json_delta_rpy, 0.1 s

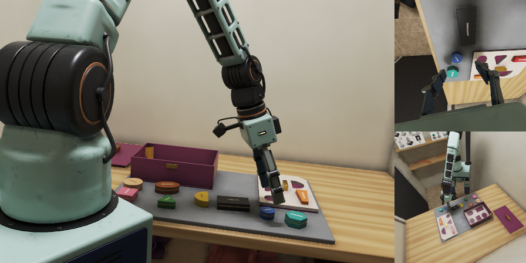R 534 -41 85, 25 -24 -94, 69 72 0, 86. Camera -179 -395 397, 75 62 -24, 65 -76 7

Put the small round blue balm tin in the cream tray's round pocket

{"arm": {"position": {"x": -2.7, "y": 0.4, "z": -2.3}, "rotation": {"roll": 0.2, "pitch": -0.1, "yaw": 0.3}}}
